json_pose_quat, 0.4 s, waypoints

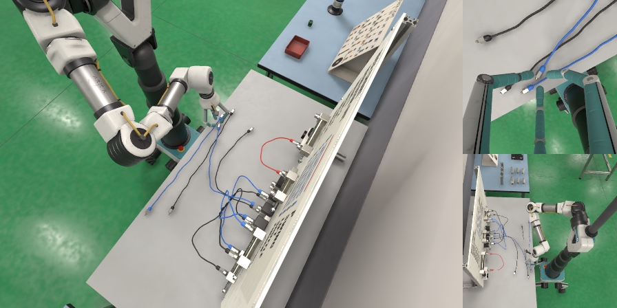R 328 46 68, 14 7 -99, -86 -49 -16, 26, tips 0 -19 199, 17 10 199, -16 10 199. Base. Camera 709 -396 1038, -22 33 -92, 81 59 2
{"arm": {"position": [0.328, 0.046, 0.068], "rotation": [0.067, -0.862, 0.501, -0.041], "gripper": 0.026, "thumb": [0.000, -0.019, 0.199], "index": [0.017, 0.010, 0.199], "middle": [-0.016, 0.010, 0.199]}, "base": [0.000, 0.000, 0.000]}

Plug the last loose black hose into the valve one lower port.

{"arm": {"position": [0.324, 0.046, 0.064], "rotation": [0.061, -0.860, 0.506, -0.038]}}
